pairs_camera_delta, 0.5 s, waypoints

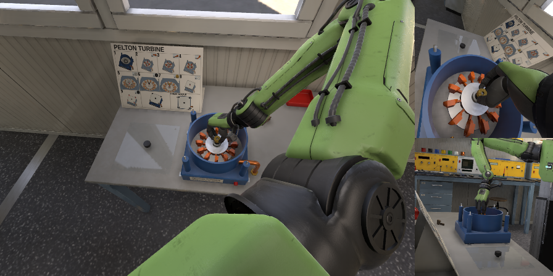R 38 0 676, 2 60 80, -73 -54 42, 17, tips 16 31 125, 24 63 126, 6 63 125, -10 43 56. Base. Head -37 57. Camera 706, 0 -54 -84

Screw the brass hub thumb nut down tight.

position x=+0 y=+0 z=+1 rotation rx=+2.4 ry=+11.2 rz=+12.5 grip=-15 thumb thumb_x=+1 thumb_y=+23 thumb_z=-7 index index_x=-2 index_y=-11 index_z=-4 middle middle_x=+0 middle_y=-8 middle_z=-3 ring ring_x=+0 ring_y=+0 ring_z=+0 | base forward=+0 left=+0 turn_left=+0.0
